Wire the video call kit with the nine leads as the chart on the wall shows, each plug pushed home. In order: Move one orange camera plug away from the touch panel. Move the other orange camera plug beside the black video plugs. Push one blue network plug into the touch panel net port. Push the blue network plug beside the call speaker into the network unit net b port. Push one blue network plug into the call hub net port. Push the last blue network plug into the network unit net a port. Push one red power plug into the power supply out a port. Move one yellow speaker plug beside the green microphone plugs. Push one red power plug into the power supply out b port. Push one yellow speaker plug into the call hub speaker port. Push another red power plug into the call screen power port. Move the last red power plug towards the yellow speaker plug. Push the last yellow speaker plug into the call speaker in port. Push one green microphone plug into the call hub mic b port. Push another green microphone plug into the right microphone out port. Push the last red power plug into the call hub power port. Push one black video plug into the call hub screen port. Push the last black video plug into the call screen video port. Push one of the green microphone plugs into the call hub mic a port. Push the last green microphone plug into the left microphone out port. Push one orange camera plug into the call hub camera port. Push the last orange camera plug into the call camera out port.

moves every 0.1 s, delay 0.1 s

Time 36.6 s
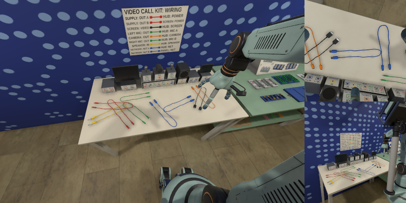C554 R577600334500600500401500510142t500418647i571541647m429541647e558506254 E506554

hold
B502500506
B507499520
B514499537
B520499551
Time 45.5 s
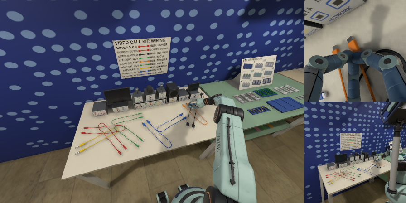C544 R593676423441569541557572460000t500488647i505499642m494500643e593596328 E486544

hold
hold
R500495500t500494499i511510505m490509504
R499489500499500499500
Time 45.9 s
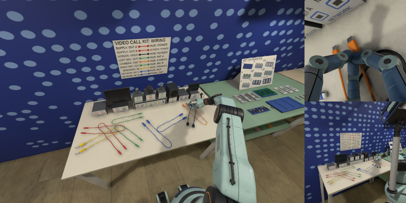C544 R593676423441569541557572460000t500488647i505499642m494500642e593596328 E486544

R498485498496501495500t500495500i510509505
R497485496494501491500i505504502m495504502
R497485496492501489500
R497485496491502489500
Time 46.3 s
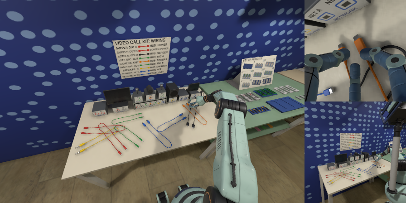C544 R593670422448577537562564455019t500482647i515508647m485508646e590587328 E486544

R497485496491502489500
R497486496492501489500
R498492497495500493500
hold
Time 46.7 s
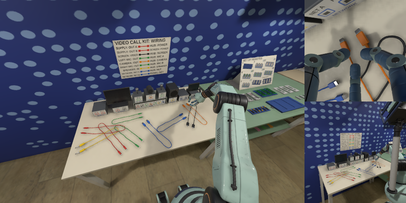C544 R592664420462588529570548447020t500482647i516509647m484509646e585577329 E486544

R500500500
hold
R500501501t500504499i496498500m504498500
R501508506t500507497i492496496m507496497
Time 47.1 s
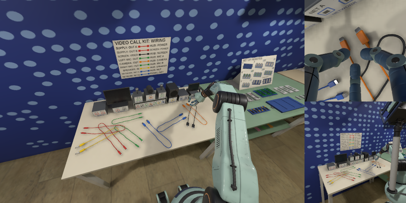C544 R592664420462588528570547447020t500482647i516509647m485509646e584576329 E486544

R502515510t500503500i497498500m503498500
R502518509500499500500t500507497i491495495m509495495
R501518505t500498501i502501501m498501501
R500516502t500506497i492496496m508495496
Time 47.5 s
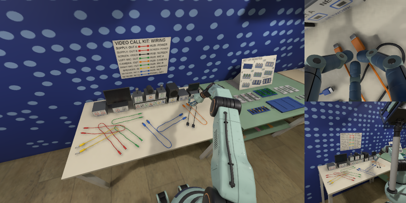C544 R592671423462588527571547448004t500489645i508505644m492505644e585585330 E486544

R500514501501499500500t500496502i504503503m495503503
R500511500t500503499i496498499m504498499
R500507500t500496502i505503503m496503503
R500505500i506504504m497502502
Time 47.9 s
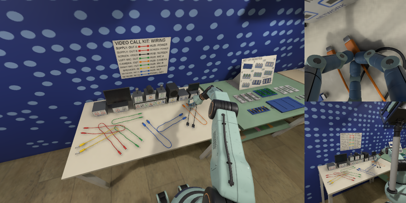C544 R592676424462588528572547449002t500489645i507503643m491505645e585591331 E486544

Ri508506505
Ri509507506
Ri510508506
Ri511509506
Ri512510507
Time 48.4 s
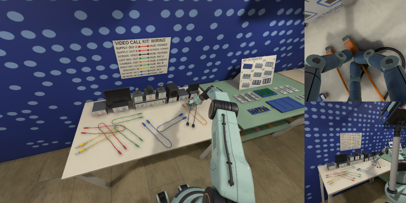C544 R593676424462588528572548449007t500486646i507502643m488507647e585591331 E486544

Ri513511507
Rt500493500i498501502m512493493
Ri491496495m515492491
Ri486493490m514492491
Rm515493490
Rm515494490
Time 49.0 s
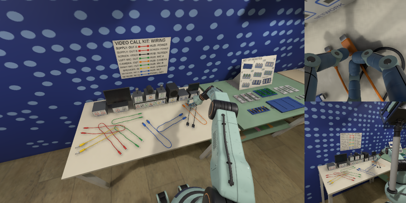C544 R593676424462588528572547449005t500480646i505499642m493501643e585591331 E486544

Rm515495490
Rm513496491
Rm513497491
hold
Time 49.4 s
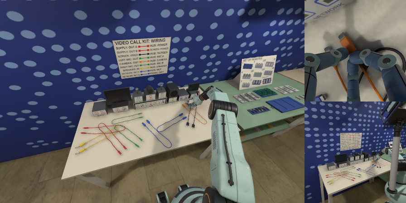C544 R592677424462588528572547449006t500479646i505496640m495499642e585592331 E486544

hold
Rm513497491
hold
hold
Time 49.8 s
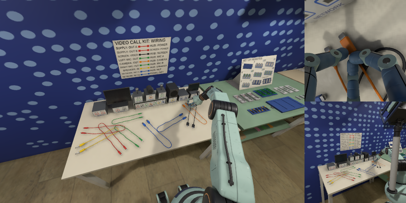C544 R592677424462588528572547449006t500479646i505496640m495498641e585592331 E486544

R500499500t500502500i491501496m509499494
R500495500i511513507m489510506
R500489499500501500500
R497483498500506500500i511510506m492508505
R494479496499511500500t500501500i505505502
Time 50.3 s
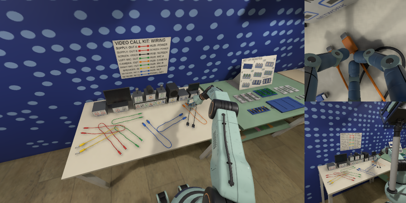C544 R592674424462588528571547448013t500481646i510504645m488505645e585589331 E486544

R493478494499513500500m499502500
R493480494500513500500
R496488496500508500500
hold
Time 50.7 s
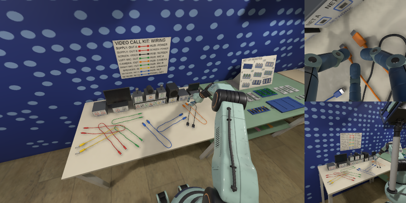C544 R590665422467588534560547436019t500482646i515509647m485509647e581571328 E486544

R500500500
hold
R500501501
R502508505500497500500
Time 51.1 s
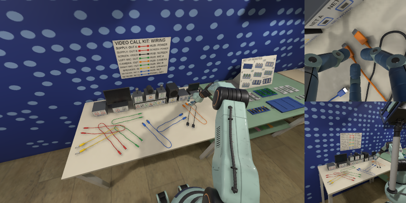C544 R590664421468588535559547435020t500482646i515509647m485509646e580570328 E486544

R504515509500495500500
R504519508500495499500
R503518505500495499500
R501516502500494500500
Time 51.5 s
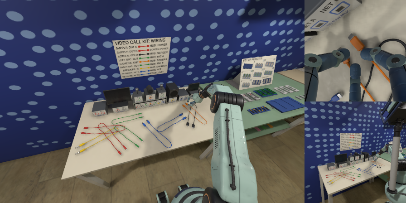C544 R591670424467588533563547438020t500482646i515509647m485509646e582579330 E486544

R500514500500495500500
R500511500500497500500
R500508501
hold
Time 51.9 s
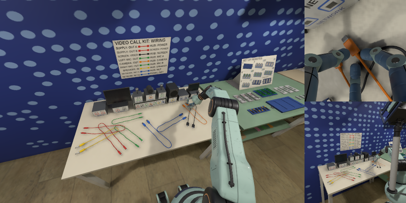C544 R591676425465589530567546443019t500482646i515509646m485509646e583587331 E486544

hold
Ri502502501
Rm499503501
Ri502502502
Rm499503502
Rt500497501i492496500m508497501
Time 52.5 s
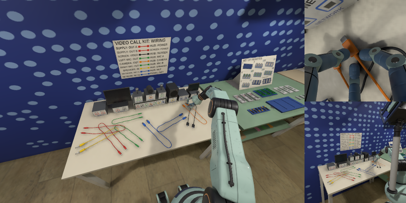C544 R591676425465589530567547443018t500482646i514508646m485507646e584588331 E486544

Rt500497500i485492491m514493492
Ri486493491m512494492
Rt500499500m509496494
Ri492498495m508500497
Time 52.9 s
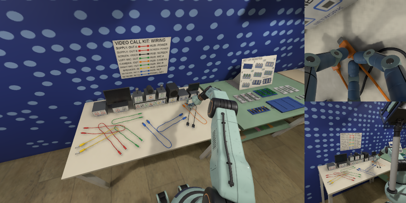C544 R591677425465589530567546443009t500479646i507502642m491501642e583588331 E486544

Ri491498495
Ri491497495m507500497
Ri490497494
hold
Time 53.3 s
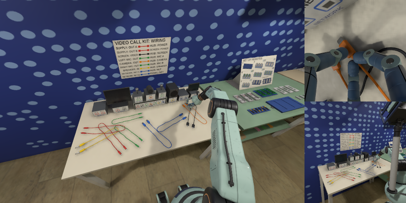C544 R591677425465589530567547443009t500479647i507501642m491501643e583588331 E486544

Ri490496494
hold
hold
R500494500
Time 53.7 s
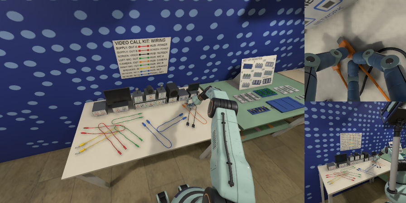C544 R591677425465589530567547443008t500479647i506501641m491501643e583588331 E486544

R500487500
R500478500
R500474500
R500482500
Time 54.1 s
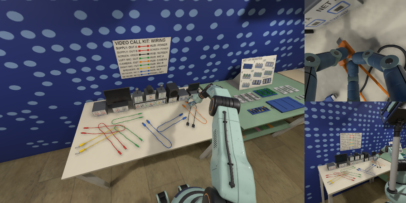C544 R591670425465588530567547443008t500479647i506500641m491501643e583584331 E486544

R500494500
hold
R500500500
R502500499500501500500
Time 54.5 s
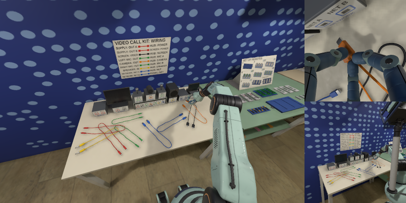C544 R591667425465589530567546443008t500479647i506500641m491501643e583581330 E486544

R513500495501506501500
R525500490502512501500
R535500485502519501500
R540499482503524501500
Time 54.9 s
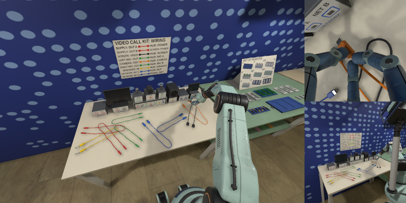C544 R599667422468587536559548435008t500479647i506500641m491501643e585577328 E486544

R541500481503528501500
R539501482503529500500
R538503482504530500500
R537504481504530500500
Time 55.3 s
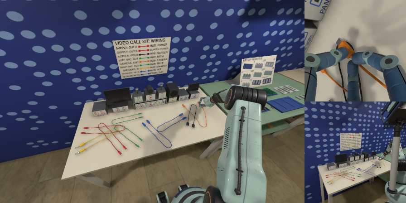C544 R617667415485585551526553419008t500479647i505500641m491501643e589565322 E486544

R536504480503529499500
R536505480503528498500
R533507482502524498500
R529509485502519499500
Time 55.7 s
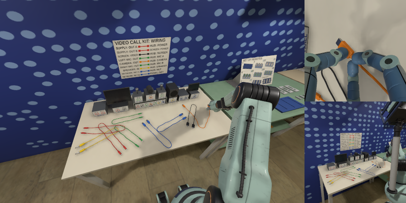C544 R634669406510582557491557419008t500479647i505500641m491501643e591559319 E486544

R522513489501512499500
R515516493500506499500
R508516497
R503513499
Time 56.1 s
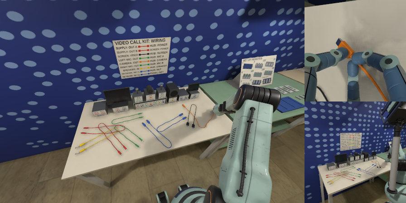C544 R643675402519581555479559422008t500479647i505500641m491501643e594561318 E486544

R500507500
hold
R500500500
hold
Rt500503500i512510506m493508504
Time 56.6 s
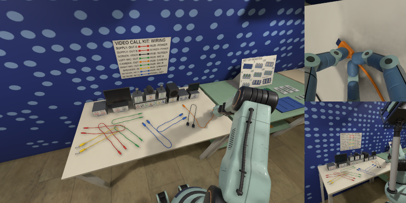C544 R643677402519581555479559422008t500479647i505500641m491501643e595564319 E486544

Ri514512507m491510505
Ri515513507m490511505
R499499500500501500500m491511505
R499495500i509509504m491511504
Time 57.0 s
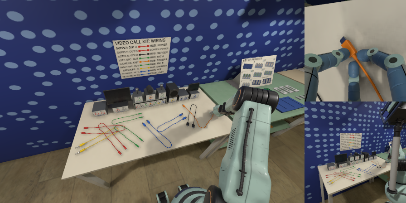C544 R643677402520581556479559422014t500482647i513506645m488505645e595563319 E486544

R497486500501499500500
R493477501502497499500i504505502m494507502
R479476503501494500500i497498500m501499500
R463482505501489501500i495495499m504495499
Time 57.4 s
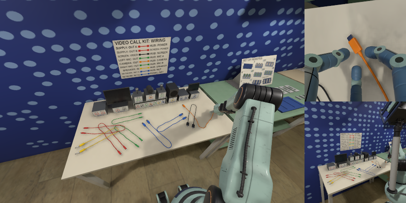C544 R642670402519580557481560423030t500482647i521514648m480515648e593558317 E486544

R452489507501485502500i495495498m505494498
R446494508502481503500
R442497509503479503500i498499499
R441499508505479502500
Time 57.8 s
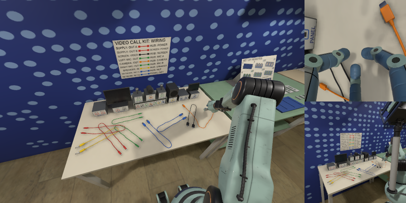C544 R622665405505579561496562421022t500482647i517510647m484510647e586552317 E486544

R443500508506480502500
R446500507506481502500
R453501506505484502500
R459502505504487502500
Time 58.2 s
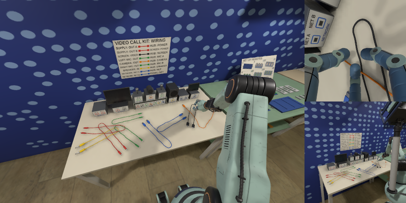C544 R596664408484574566517568428021t500482647i516509647m484509647e580551319 E486544

R467501505503490501500
R473500504503492501500
R485500502
hold
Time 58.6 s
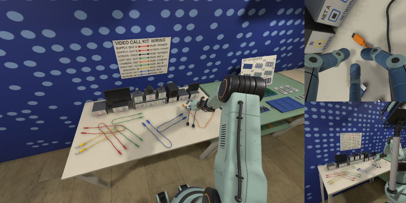C544 R581664410473570566527571436020t500482647i516509647m484509647e576552321 E486544

R500500500
hold
R500501502
R503506510500499500500
R505512518500498500500
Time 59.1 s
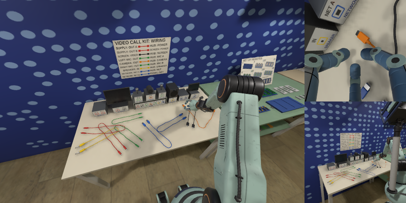C544 R579664411472570566527572436020t500482647i516509647m484509647e575552321 E486544

R505517517500498500500
R503517512
R502517507500499500500
R501516503500498500500
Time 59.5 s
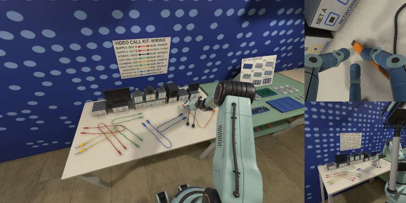C544 R581671417470570565529572437020t500482647i516509647m484509647e577561325 E486544

R501512501
R500508500
R500505500
hold
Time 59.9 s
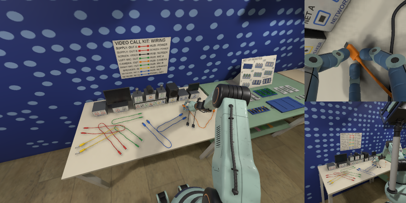C544 R581676418469570565530572437019t500482647i515507646m484507646e578565327 E486544

Ri501503501m500503501
Ri501504501m500504501
Rt500508500i491497499m508498500
Ri485493491m515494492
Rt500507500i486494492m513495493
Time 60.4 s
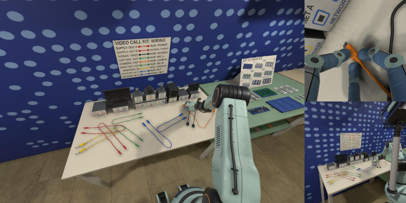C544 R581676418469570565530572437011t500486647i511505645m488505646e578566327 E486544

Ri491496493m510496494
Ri493499496m508499497
Rt500502499m507499497
Rt500503499
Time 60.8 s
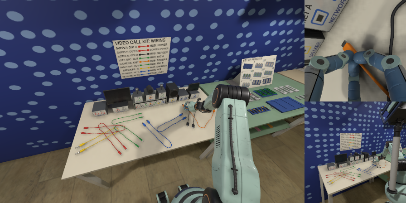C544 R581677418469570564530572437001t500489647i507502642m492502643e578566327 E486544

Rt500504498
hold
Rt500504498i492498496
hold
hold
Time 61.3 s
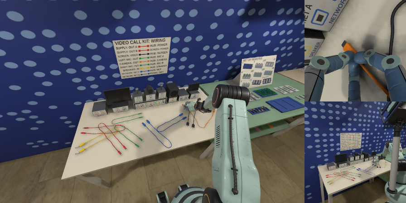C544 R581677418469570565530572437001t500491647i507502642m492502643e578566327 E486544

R500494500
R500487500
R500478500t500499500
R500473500
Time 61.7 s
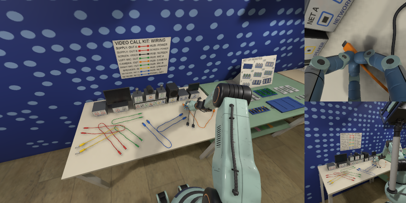C544 R581673418469570565530572437000t500491646i507503642m492502643e578564326 E486544

R500482500
hold
hold
R500500500
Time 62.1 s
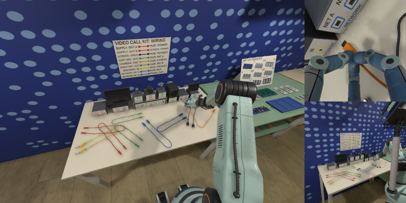C544 R581667418469570564530572437001t500489647i507502642m492502643e577559324 E486544

R498499498500498500500
R492497490501490500500
R486495481501482500500
R483494475501474499500
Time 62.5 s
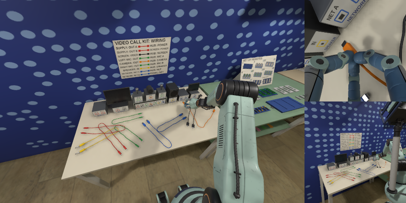C544 R579666415462569562537572441001t500489647i507502642m492502643e578558324 E486544

R483494474501470499500
R486496474501469500500
R490498473501469500500
R493499474501468500500
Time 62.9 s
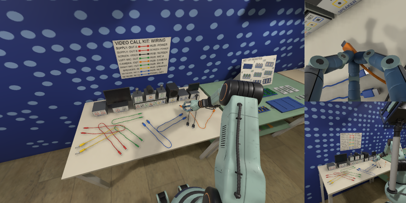C544 R571663403441569542559572464001t500489647i507502642m492502643e581558323 E486544

R495499475501468500500
R496500475501468500500
R496500475501468500500
R497500476501468500500
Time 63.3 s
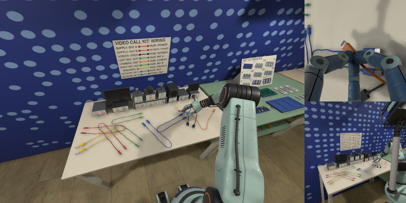C544 R569663391428569512569572497001t500489647i507502642m492502643e583563324 E486544

R497500476501468500500
R497501476501468501500
R498502475501468501500
R498503474501468501500
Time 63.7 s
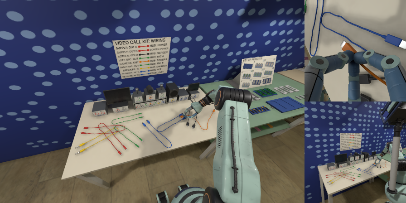C544 R568663380431569479562572530001t500489647i507502642m492502643e583570327 E486544

R498504474501468501500
R498506472500468501500
R500507471500468501500
R501510470501469502500
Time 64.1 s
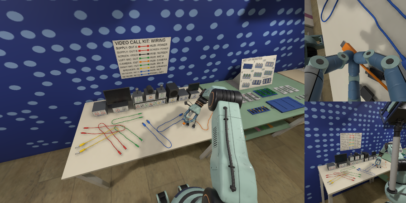C544 R568665367447568450540572556001t500489647i507502642m492502643e578573330 E486544

R502512470500472501500
R502516476500479501500
R501519484500487500500
R501519491500494500500
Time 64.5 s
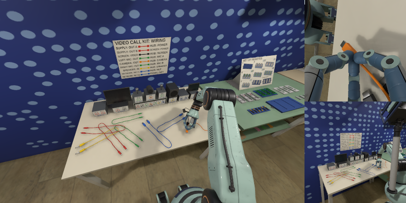C544 R570671355466568435516572567001t500489647i507502642m492502643e572573331 E486544

R500515497500498500500
R500509499
hold
hold
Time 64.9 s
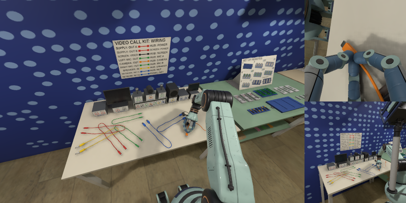C544 R570676353468568434514573567001t500489647i507502642m492502643e572576332 E486544

hold
Rt500492500i511508505m491509505
Rt500490500i512510506m489510505
R500496500t500493500i514510506m488510505
R500491500t500498500i505503502
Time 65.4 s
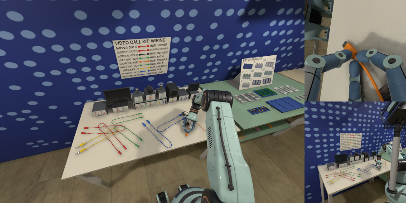C544 R570676353468568434514572568012t500483647i513507646m490505644e572576332 E486544

R499483501502496498500t500501500i501500500m492507503
R498477502504491496500i497498499m499501501
R495479506507483492500i497498499m503498499
R493485509508474489500m504496498
